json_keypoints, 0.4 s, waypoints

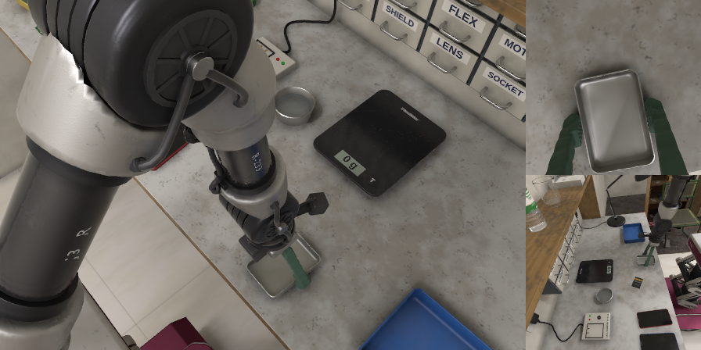R 434 -4 20, 21 -1 -98, -5 -100 0, 74. Camera 179 -234 808, 36 41 -84, 75 -67 0
{"arm": {"points": [409.1, -2.8, 137.6, 436.6, 43.3, 20.4, 431.9, -50.3, 20.0]}}

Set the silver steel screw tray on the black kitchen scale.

{"arm": {"points": [417.6, -2.9, 176.8, 444.9, 38.8, 59.7, 440.6, -46.1, 59.3]}}
